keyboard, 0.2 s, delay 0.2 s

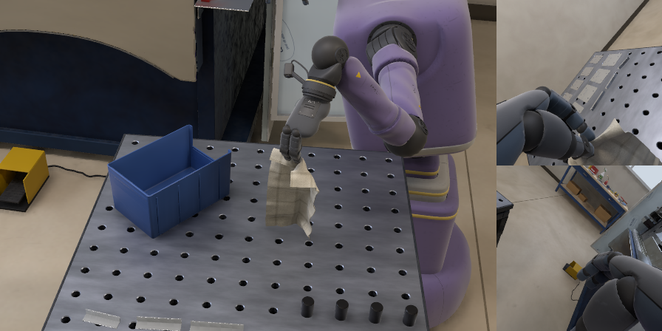R 124 766 1779, 0 100 0, -98 0 18, 83, tips 17 -11 104, 26 92 107, 7 92 107. L 105 777 1066, -3 100 -3, 43 4 90, 0, tips 17 -33 108, 26 -44 108, 7 -44 108. Camera 1815, 1 60 80, 100 -2 0

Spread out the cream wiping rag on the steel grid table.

-
